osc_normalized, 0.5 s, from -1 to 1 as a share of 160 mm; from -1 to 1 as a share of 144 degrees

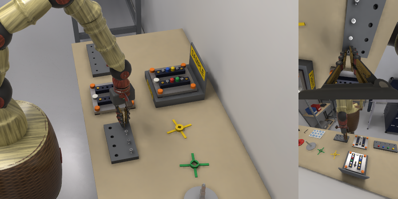R 475 106 50, 0 0 -100, -98 -20 0, 10. Base. Camera 308 -1055 1298, 17 70 -69, 97 -23 0

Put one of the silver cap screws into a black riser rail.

[-0.002, -0.003, 0.083, 0.000, 0.000, 0.000, 1.00, 0.000, 0.000, 0.000]
